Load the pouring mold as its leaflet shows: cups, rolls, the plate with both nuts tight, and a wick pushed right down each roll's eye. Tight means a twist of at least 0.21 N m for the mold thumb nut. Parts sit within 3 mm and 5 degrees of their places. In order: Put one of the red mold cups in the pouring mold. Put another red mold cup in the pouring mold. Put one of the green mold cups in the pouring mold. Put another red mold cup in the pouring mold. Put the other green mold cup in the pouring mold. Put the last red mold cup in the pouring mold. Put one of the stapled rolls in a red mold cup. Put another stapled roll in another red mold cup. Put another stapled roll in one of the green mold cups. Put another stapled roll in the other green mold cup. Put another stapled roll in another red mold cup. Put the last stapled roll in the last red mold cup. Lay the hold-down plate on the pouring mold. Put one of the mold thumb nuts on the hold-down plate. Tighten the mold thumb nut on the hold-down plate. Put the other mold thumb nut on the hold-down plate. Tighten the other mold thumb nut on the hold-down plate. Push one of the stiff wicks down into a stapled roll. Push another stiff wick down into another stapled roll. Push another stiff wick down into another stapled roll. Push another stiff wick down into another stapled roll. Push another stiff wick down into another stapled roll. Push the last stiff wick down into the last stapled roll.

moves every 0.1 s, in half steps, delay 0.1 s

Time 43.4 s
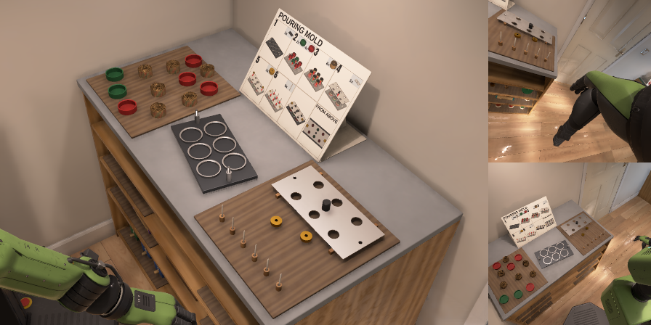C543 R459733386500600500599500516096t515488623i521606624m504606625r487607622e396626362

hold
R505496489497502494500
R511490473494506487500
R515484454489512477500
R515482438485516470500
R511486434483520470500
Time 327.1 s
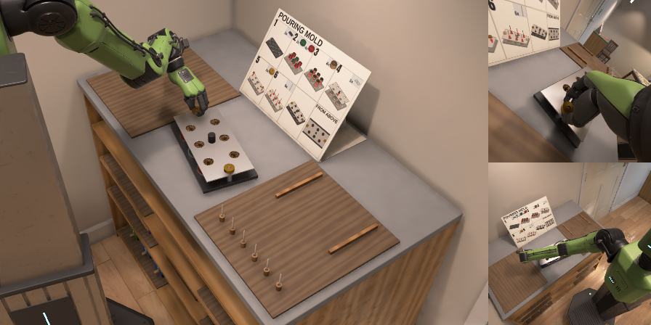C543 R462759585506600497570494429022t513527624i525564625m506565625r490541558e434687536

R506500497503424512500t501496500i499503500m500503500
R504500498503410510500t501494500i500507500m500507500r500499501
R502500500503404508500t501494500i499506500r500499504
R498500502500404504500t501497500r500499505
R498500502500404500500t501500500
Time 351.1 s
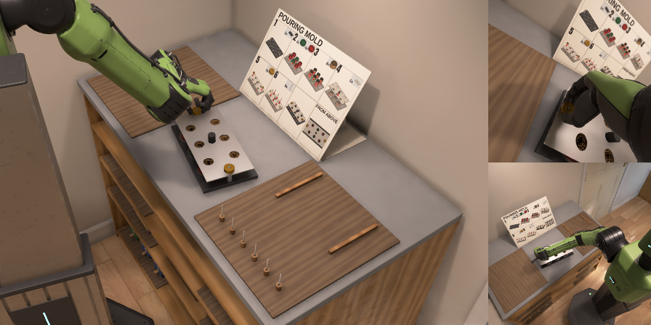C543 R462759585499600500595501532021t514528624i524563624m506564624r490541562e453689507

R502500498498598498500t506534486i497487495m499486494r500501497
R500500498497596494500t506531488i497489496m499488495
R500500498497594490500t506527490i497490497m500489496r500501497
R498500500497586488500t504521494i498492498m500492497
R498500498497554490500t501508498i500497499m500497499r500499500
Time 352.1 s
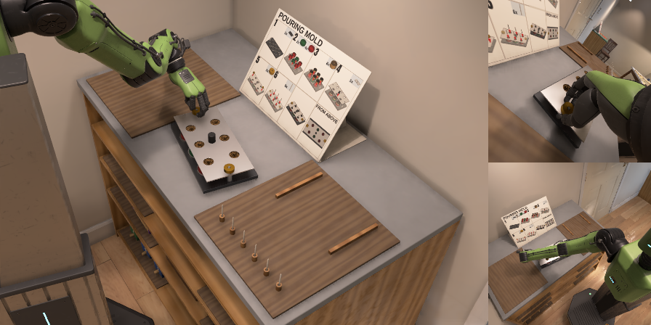C543 R463759585506600497570494428026t514524624i524565625m505566624r490542559e434687536

Rt500495500m501505500r500499505
Rt501498500r500499505
R500500500500484504500i499502500m501501500r500499504
R502500500503452508500t501501500
R504500500505424511500m500501501
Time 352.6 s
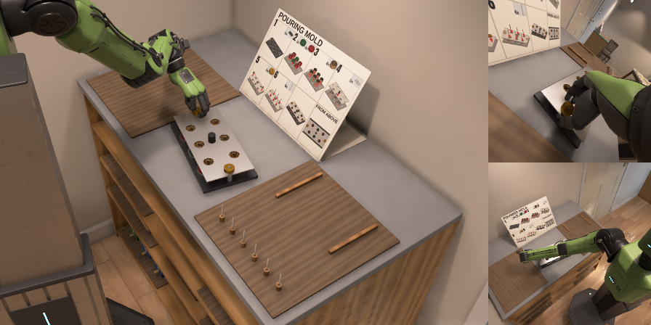C543 R462759585505600497573495432037t515520624i524572625m506572625r490540565e435687535

R502498498503410510500
R500498500501406508500
R498500502500404504500
R496502504502404500500
R496502502502404496500
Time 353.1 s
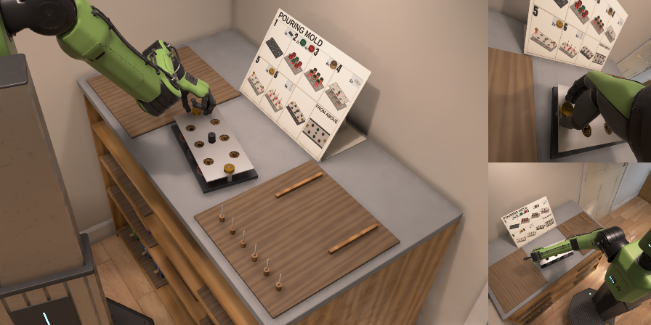C543 R463759585498600499600502504037t515520624i524573625m506573626r490540566e448691513

R496502500503406492500t500505500i500494500m500494500
R496502498505406489500t500506500
R496502498507418491500t501512498i500494499m500494498r500501499
R498502500506452495500t500503500i500496500m500496500r500500501
R500502502502496500500t500502500i500498500m500498500r500500501
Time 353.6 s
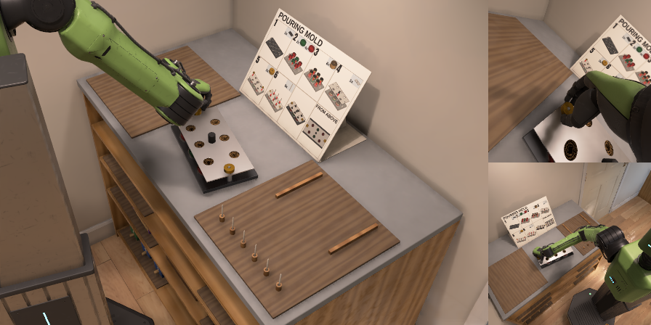C543 R462759585505600503562495578026t516526624i524567625m506567625r490540565e462684497

R502500504497546506500t500516496i499492498m500492497r500500499
R504500504495580511500t502531488i498486495m499486493r500500497
R504500502495594511500t504537484i498484494m499483492
R504500500497598508500r500500497
R504500500498598504500t505536484i498484494m500483493r500500497
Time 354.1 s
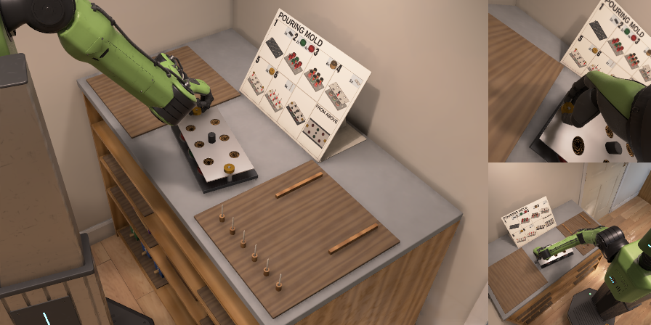C543 R462759585500600500588500547021t515528624i524563624m506565624r490540564e456688503

R504500500498598502500
R502500500498598496500t505534486i497485495m500484494r500500497
R500500498497598492500t505532487i497487496m499485495
R500500498497594488500t505530488i497488496m499486495r500501497
R498500500495584489500t504522493i498491497m500490496
